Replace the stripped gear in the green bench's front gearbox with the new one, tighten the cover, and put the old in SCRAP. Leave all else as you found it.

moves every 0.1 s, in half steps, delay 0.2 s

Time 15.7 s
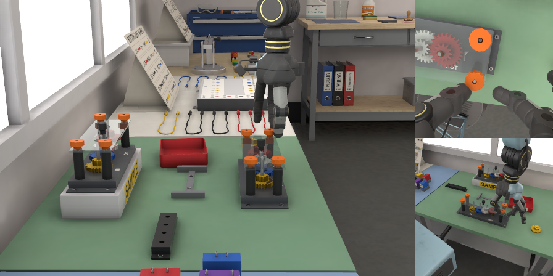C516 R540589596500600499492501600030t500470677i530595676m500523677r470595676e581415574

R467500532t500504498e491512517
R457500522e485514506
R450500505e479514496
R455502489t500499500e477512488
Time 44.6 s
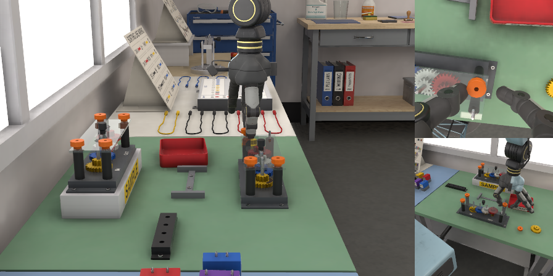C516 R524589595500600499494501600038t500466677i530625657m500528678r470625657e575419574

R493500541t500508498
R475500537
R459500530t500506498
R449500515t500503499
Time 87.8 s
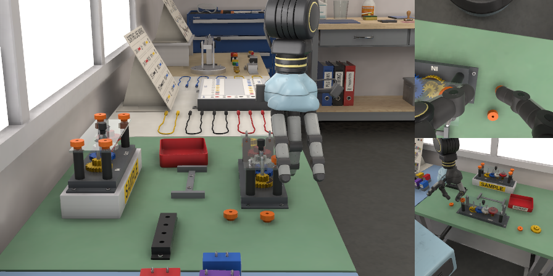C516 R538589523500600500507500400030t500475675i530624657m500527678r470624658e573420569

R478500535t500496501e501510538
R465500524t500495501
R460500511
R470500500t500499500
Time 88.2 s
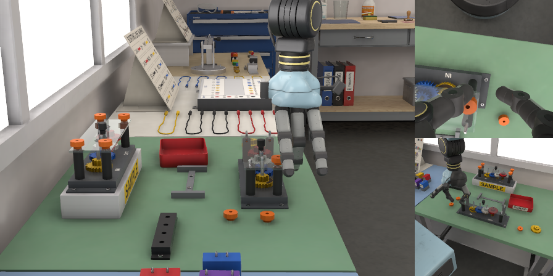C516 R540589531500600500506500400032t500472675i530624657m500527678r470625657e576419575

R486500496t500502499
Rt500503499
Rt500504499
R495500496t500505499
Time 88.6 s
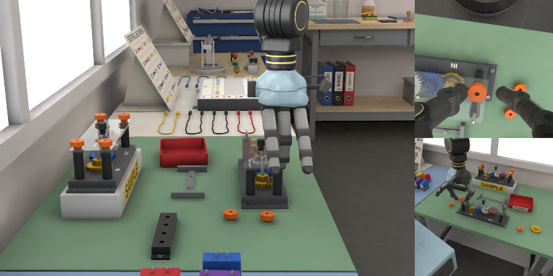C516 R534589533500600500506500400038t500466677i530624657m500527678r470625657e574421578

R486498492t500506499
R474498487
R470500475t500507499
R477500463t500508498
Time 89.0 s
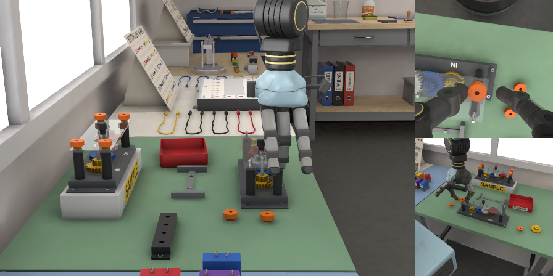C516 R533589533500600500506500400038t500466676i530624657m500527678r470625657e574422578

R494500457t500508498
R516500459
R533500468t500508498
R543500478t500504499
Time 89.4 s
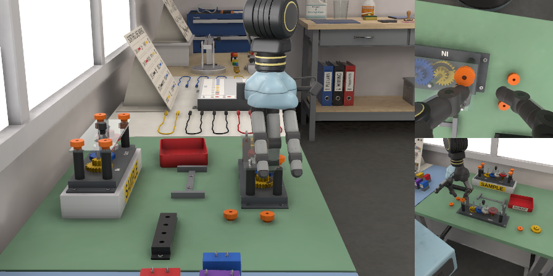C516 R528589527500600500506500400036t500468676i530624657m500527678r470625657e571423576

R547498494
R546500509t500498501
R533500525t500495502
R517500539t500494501
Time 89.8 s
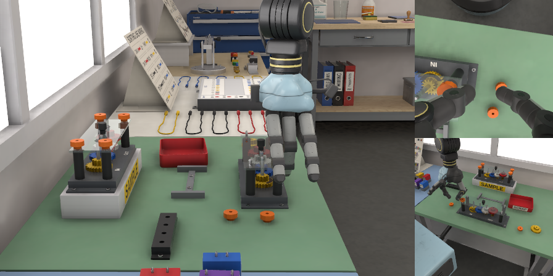C516 R536589523500600500506500400028t500476674i530624657m500527678r470625657e572421570

R496500541t500495501
R478500538
R465500524t500496501
R457500510e489516525
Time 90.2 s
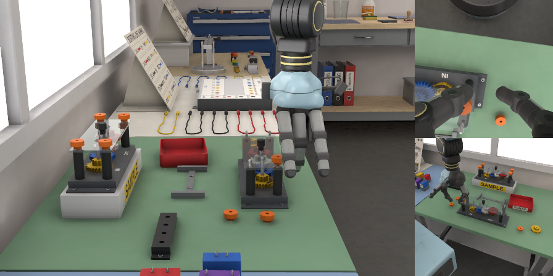C516 R540589529500600500506500400031t500473675i530624657m500527678r470625657e576419573

R459500496
R463500487
R469498474t500504499
R476500465t500505499
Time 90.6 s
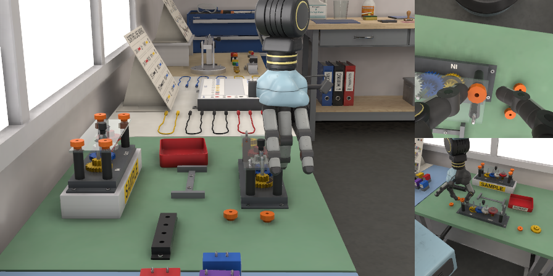C516 R535589533500600500506500400038t500466677i530624657m500527678r470625657e574421578

R494500460t500506499
R514500460t500507499
R532500466t500508498
R545500477
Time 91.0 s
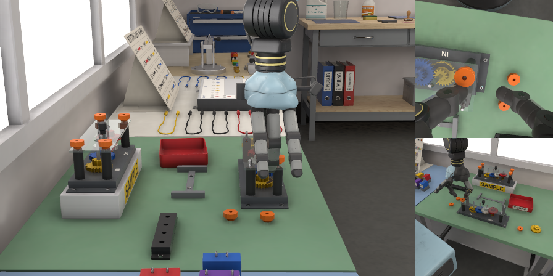C516 R529589528500600500506500400039t500465677i530624657m500527678r470625657e571423576

R554500495t500503499
R549500509
R533500527t500498501
R517500539t500496501
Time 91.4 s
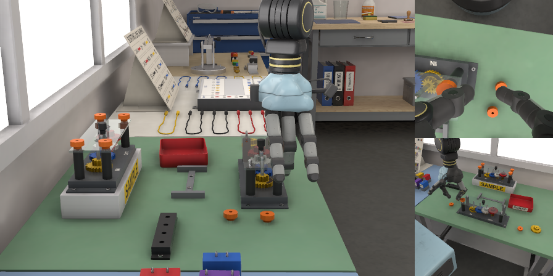C516 R536589523500600500507500400029t500475674i530624657m500527678r470625657e572421570

R496500541t500496501
R478500535
R467500523t500497501
R463500512e491516525
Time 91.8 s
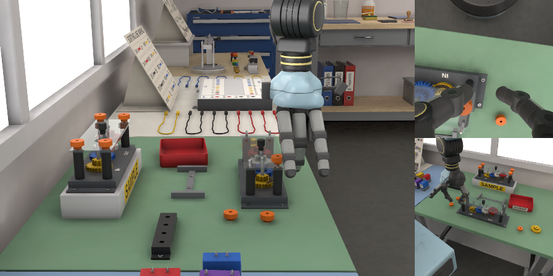C516 R541589529500600500506500400032t500473675i530624657m500527678r470625657e576419573

R475502512
R488502516
R497500515t500503499
hold
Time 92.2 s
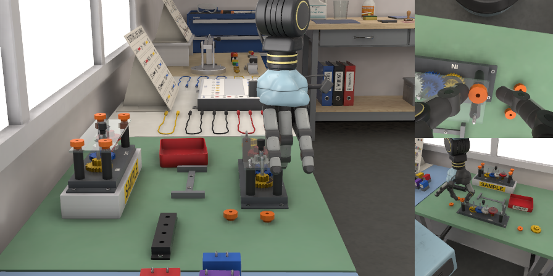C516 R534589534500600500506500400037t500467676i530624657m500527678r470625657e575421578

R500500500t500501500
hold
hold
hold
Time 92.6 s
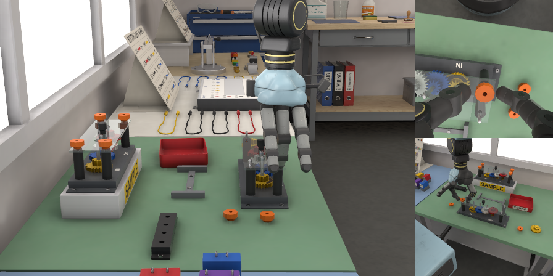C516 R534589536500600500506500400035t500470676i530624657m500527678r470625657e575421580

Rt500504500m500498501
R499498498t500505500m500496501
Rt500505500m500496500
Rt500505500m500494500
Rt500505500m500494500
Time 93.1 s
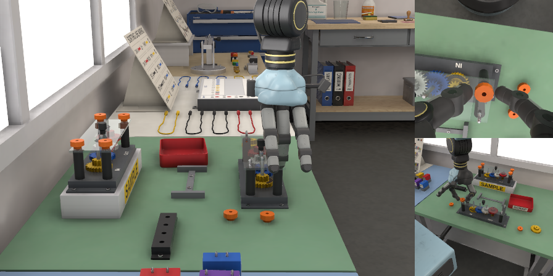C516 R534589536500600500506500400029t500473676i530624657m500525679r470625657e575421580

Rt500501500m500498500
Rt500504498i500499501m500493497r500498502
Rt500509497i500493506m500487495r500493506
Rt500512496m500482493r500493506
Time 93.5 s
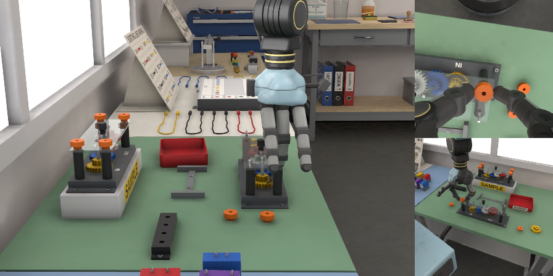C516 R534589536500600500506500400024t500475676i530624657m500523679r470625657e575421580

Rt500512496i500492506r500492506
R500500500500478500500t500512496i500492506m500482493r500492506
R500500500500440500500i500492506r500492506
R500500500500412500500i500492505r500492505
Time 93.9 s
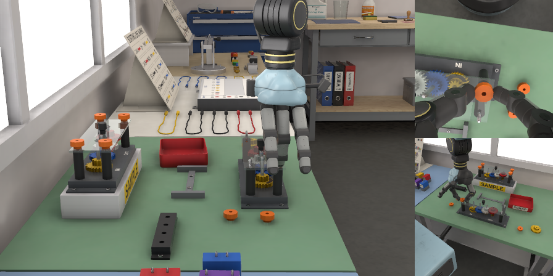C516 R534589536500600500507500400022t500476676i530616664m500521678r470616664e575421580

R500500500500404500500i500492505r500492505
R500500500498412501500i500492505r500492505
R501498502498446501500i500492505r500492505
R501496502500480500500i500492504r500492504
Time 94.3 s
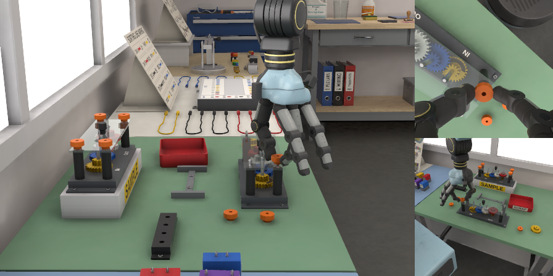C516 R534589535500600500563500423022t500476676i530607670m500521678r470607670e575425587

hold
Ri500496502r500496502
Ri500496501r500496502
hold
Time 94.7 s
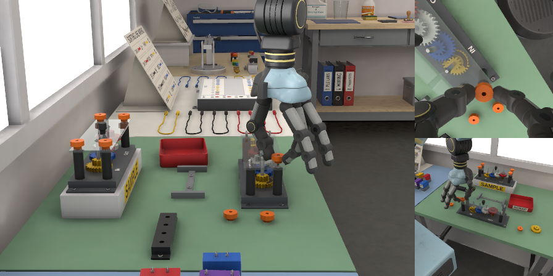C516 R534588536500600500575500434022t500476676i530598675m500521678r470598675e575427591

R500496500
R500488500
R500478500e514490508
R502468499500502500500e524484510
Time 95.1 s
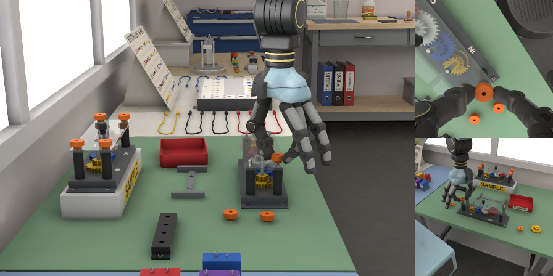C516 R534588536500600500575500434022t500476676i530594676m500521678r470595676e575426591

R501460490500506500500e527476499
R508460461500520500500e518472471
R516468429500534500500
R518492414500542500500
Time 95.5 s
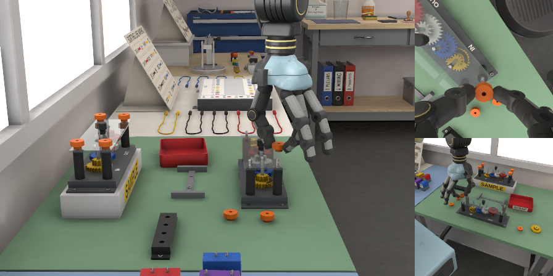C516 R534582535500600500574500432022t500476676i530594676m500521678r470595677e579423592

R517512412500546500500
R516534422499546498500
R513550438499546498500
R513560449500544500500
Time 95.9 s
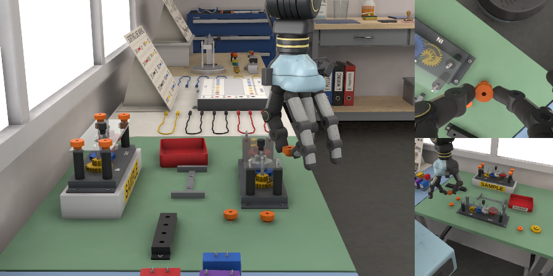C516 R537580519500600500552500414022t500476676i530594676m500521678r470595677e577419577

R510570460500544500500
R507582471500544500500e445540423
R505584484498540501500e448544428
R502572492498530501500
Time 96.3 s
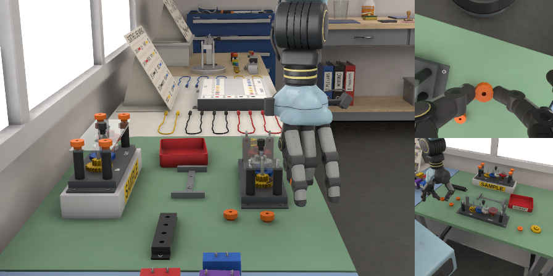C516 R540594507501600500517500401022t500477676i530594676m500521678r470595677e567423560

R503554496499518503500
R500536500501508502500
R500520500
hold
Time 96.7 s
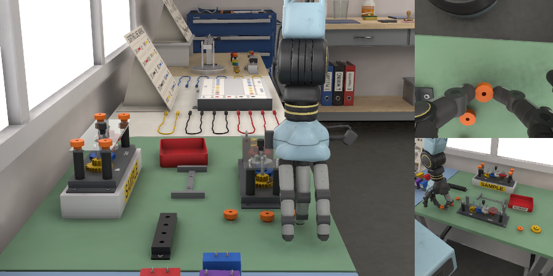C516 R540608505500600500498500400022t500477676i530594676m500521678r470595677e558431547

hold
hold
R500500500
Rt500506498m500491497
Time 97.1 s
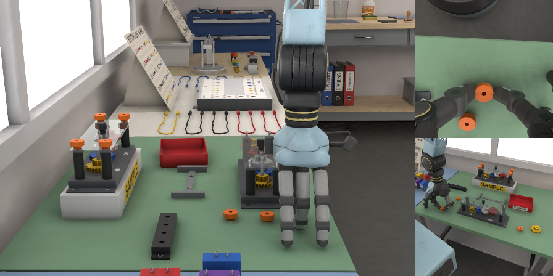C516 R540610505500600500498500400022t500477676i530594676m500521678r470595677e556433544

Rt500501500m500499500
Rt500499500m500501500
Rt500499500
Rt500499500m500500499
Rt500499500i500502499m500500499r500502499
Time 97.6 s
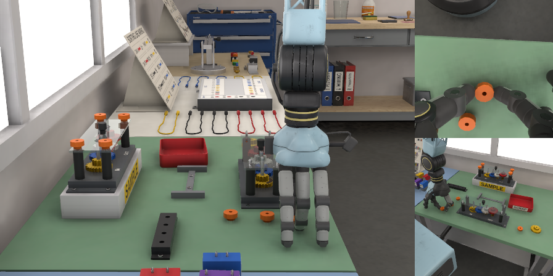C516 R540610505500600500498500400025t500475676i530594676m500524678r470595677e556433544

Rt500495500i500506498m500504500r500505497
Rt500492499i500517491m500507500r500517491
Rt500494499i500518490m500506500r500519489
Rt500497500i500516490m500503500r500518488
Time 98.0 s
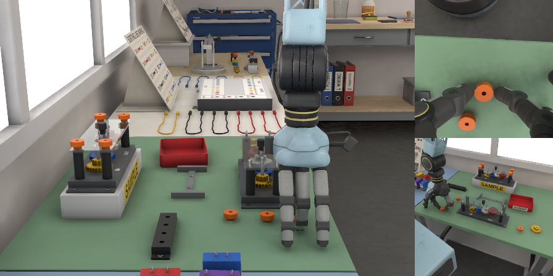C516 R540610505500600500498500400030t500472676i530598674m500525678r470598675e557433544

Ri500513491r500513490
Ri500511492r500510492
Ri500508494
Rr500504497
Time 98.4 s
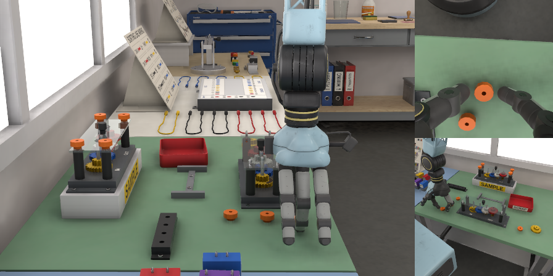C516 R540610505500600500498500400039t500468676i530618662m500530678r470619661e557433544

hold
hold
R500480500t500503500i500501499m500497500
R501458502500504500500t500503499m500496499
R499430510500520500500t500501500m500499500
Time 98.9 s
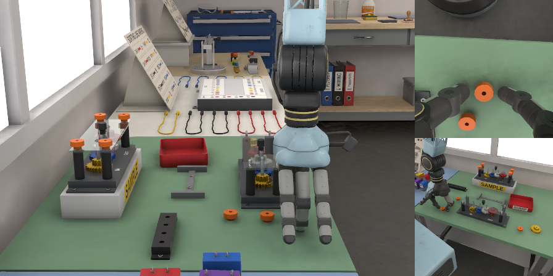C516 R540610505500600500498500400038t500468676i530624658m500530678r470624658e557433544

R496416521500536500500t500501500m500499500
R489410543499552498500t500505499i500499500m500493498r500499501
R486418565499564498500t500501500i500502498m500500501r500501499
R482436586499574498500t500503499i500502498m500496499r500500499
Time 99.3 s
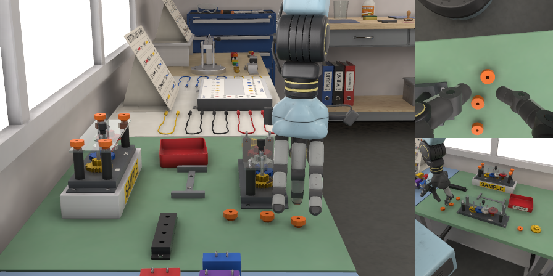C516 R540595508499600500481500402034t500470676i530623659m500527678r470624658e565424551

R479452597499578498500t500499500i500503497m500503501r500501498
R476468605499580498500t500499501i500505496r500503497
R476478609502580499500r500503497e535484542
R477490611502578499500r500503497e525492536
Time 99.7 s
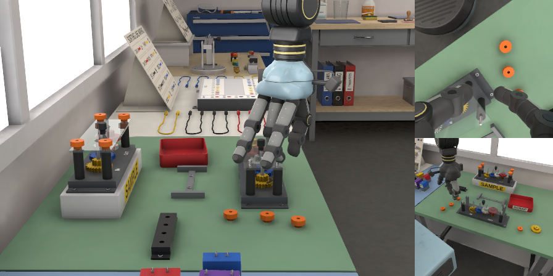C516 R536583523500600500439499421028t500473675i530621661m500524677r470621661e579413562

R477496611500576500500r500503497
R476502609500570500500r500503497
R477510602502560499500r500503497
R482526579502544499500
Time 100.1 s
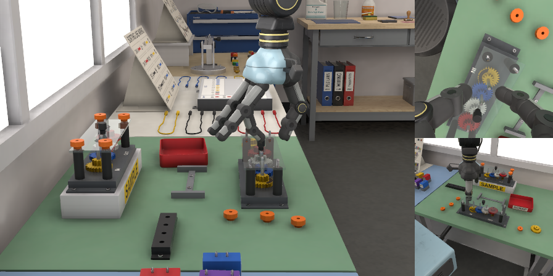C516 R531580549500600499404500473032t500471676i530623658m500526678r470619662e585411570

R488538552500530500500r500503497
R496538525501514502500r500503497
R499530507503504501500
R501516497r500505496
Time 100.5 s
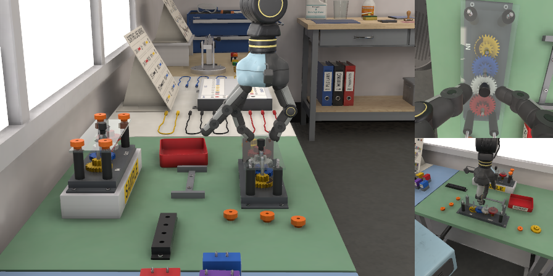C516 R528586563501600499400501502032t500471676i530623658m500527678r470617664e582414576

Rr500506495
hold
Rr500505496
Rt500502500i500501499m500499501r500506494
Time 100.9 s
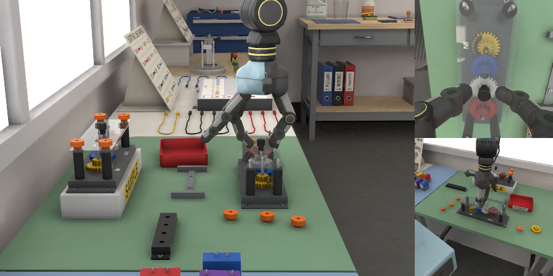C516 R528589564500600500400500503032t500471676i530623658m500527678r470618663e579417575

Rt500506500m500496501
Rm500495500
Rt500506500i500502498m500494500
Rt500506500m500494500
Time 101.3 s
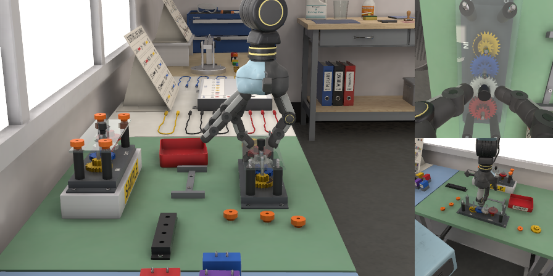C516 R528589564500600500400500503027t500474676i530623659m500525679r470623658e579417574

Rt500506500m500494500
Rt500506500m500494500
Rt500501499m500498499
Rt500506498i500501499m500490496r500499502
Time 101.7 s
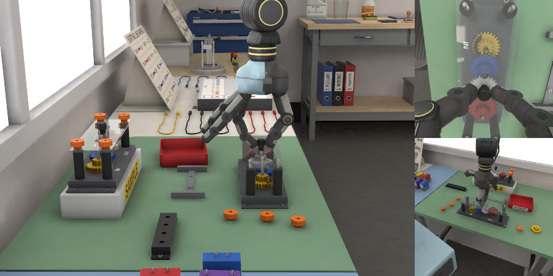C516 R528589563500600500400500503015t500481676i530622659m500519679r470624657e579417574

Rt500511495i500497502m500482492r500496504
Rt500515494i500494505m500477490r500493506
R500490500i500492506r500493506
R500480500i500494504r500492506
R500474500i500496503r500492506
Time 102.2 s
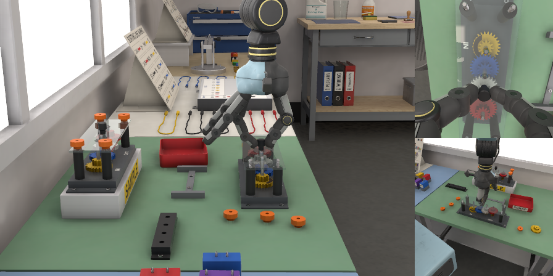C516 R528589563500600500400500503012t500482676i530616664m500517678r470621660e579417574

R500472500i500499500r500492506
R496460500i500501499r500492505
R487448498r500492505
R458446494i500495503r500492505
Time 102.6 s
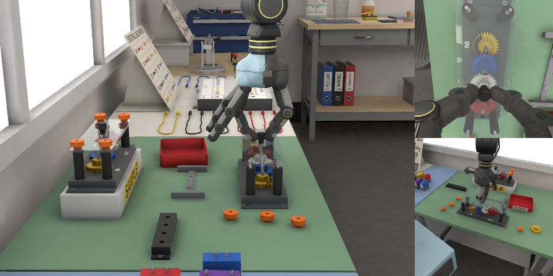C516 R528585563500600500400500503012t500482676i530607671m500517678r470613666e583414574

R423452486r500492504
R398470481
R390486479498500501500e451534507
R388500480i500498501r500496502e440544508
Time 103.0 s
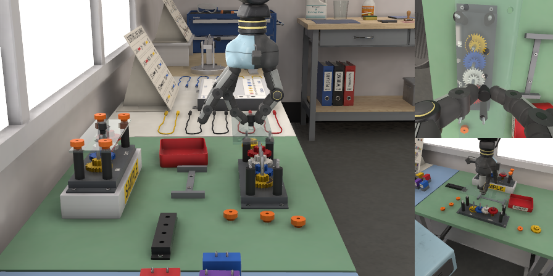C516 R519574562500600500400500503012t500482676i530604672m500517678r470602673e586411574

R396516482e433552503
R428552485e431556500
R461588492e433560499
R487606498i500498501r500499500e438560496
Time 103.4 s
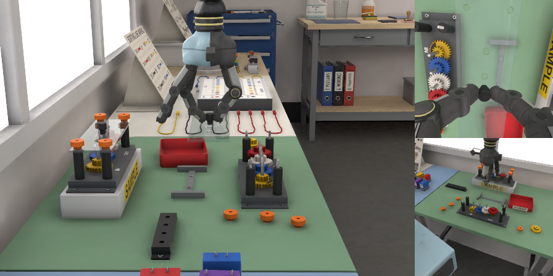C516 R497573558500600499400500503012t500482676i530602674m500517678r470596676e574420575

R498606501e444558495
R503588498e456548495
R504568500e466538496
R503546501e476526495
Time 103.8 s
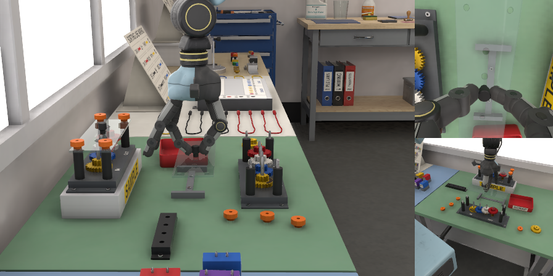C516 R491591557501600499400501503012t500482676i530601674m500517678r470595676e561433575

R503530501e486516496
R503514501501500502500e494508497
hold
hold
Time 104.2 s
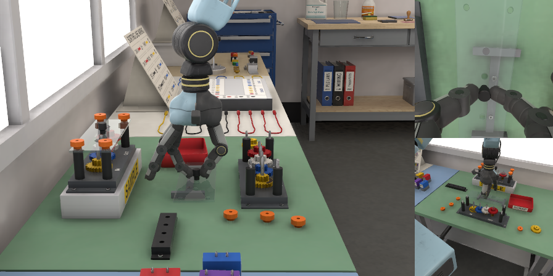C516 R492604557500600499400500503012t500482676i530600675m500517678r470595676e555440574

hold
R500500500
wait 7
Rt500510496i500499500m500484494
Rt500503499i500499500m500495499
Rt500499500i500501500m500501500
Ri500501500
Rt500499500
Rt500499500m500500499
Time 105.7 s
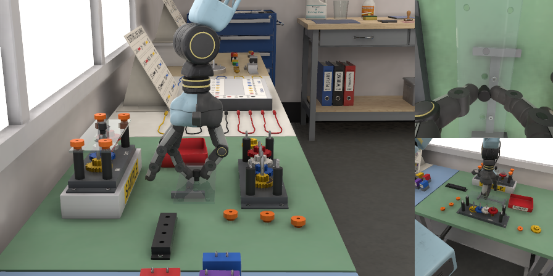C516 R492605557499600500400499503015t500481676i530600674m500519678r470595676e555440574

Rt500497500m500503500
Rt500492500i500509494m500507500r500511494
Rt500491500i500517489m500508500r500517491
Rt500494500i500518487m500505500r500517490
Ri500514490r500515490
Ri500509492r500513490
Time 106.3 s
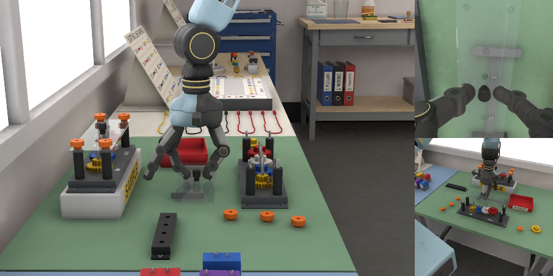C516 R492605557499600500400499503027t500474676i530608670m500525678r470604672e555440574

Ri500506495r500510492
Rr500507495
Ri500505496r500504497
hold
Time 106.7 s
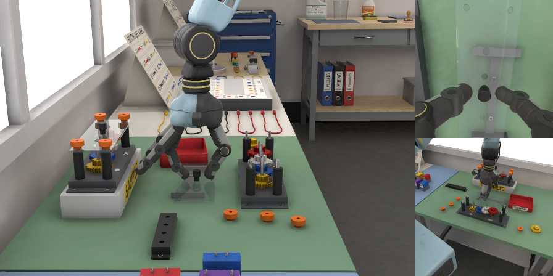C516 R492605557499600500400499503032t500471676i530622660m500527678r470619661e555440574

Ri500503497
hold
hold
hold
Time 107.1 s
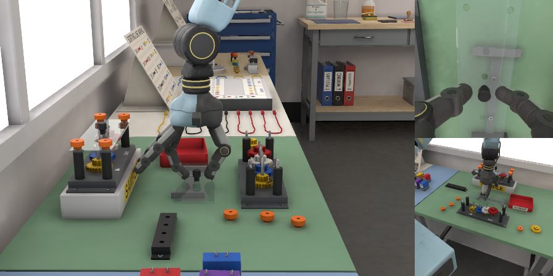C516 R492605557499600500400499503032t500471676i530624657m500527678r470624657e555440574

hold
R503480501t500498500m500502500
R503456501t500495500m500505500
R500424500
R500406500
